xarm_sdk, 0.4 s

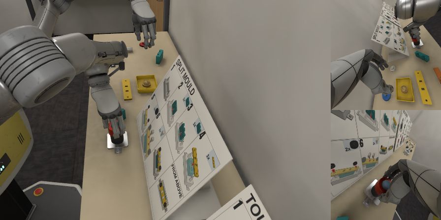R 414 137 71, 0 0 -100, 50 -86 1, 45, tips 13 18 134, 26 79 135, 6 79 136, -11 47 60. L 458 470 224, 0 0 -100, -64 77 0, 58, tips 13 -14 134, 25 -88 135, 7 -88 135, -11 -44 71. Camera 602 -385 625, -4 75 -66, 100 8 4
right.set_servo_cartesian([414.5, 137.3, 70.7, 179.7, -0.1, 30.2])
right.set_gripper_position(366)
right.move_thumb(13.2, 18.1, 134.1)
right.move_index(25.8, 79.0, 135.4)
right.move_middle(6.4, 78.8, 135.7)
right.move_ring(-10.7, 46.7, 60.4)
left.set_servo_cartesian([457.9, 469.7, 224.3, -179.9, -0.1, -140.0])
left.set_gripper_position(474)
left.move_thumb(12.5, -13.8, 134.3)
left.move_index(25.4, -87.6, 135.4)
left.move_middle(7.2, -87.8, 135.0)
left.move_ring(-11.1, -43.7, 70.9)

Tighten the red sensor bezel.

right.set_servo_cartesian([414.9, 137.6, 69.9, 179.8, 0.0, 30.3])
right.set_gripper_position(434)
right.move_thumb(12.4, 12.9, 134.1)
right.move_index(25.8, 84.8, 135.5)
right.move_middle(6.4, 85.1, 136.0)
right.move_ring(-10.7, 46.3, 61.4)
left.set_servo_cartesian([458.2, 469.7, 224.2, -179.9, -0.1, -140.0])
left.set_gripper_position(475)
left.move_thumb(12.6, -13.7, 134.4)
left.move_index(25.4, -87.2, 135.4)
left.move_middle(7.3, -88.0, 135.0)
left.move_ring(-11.1, -43.7, 71.0)
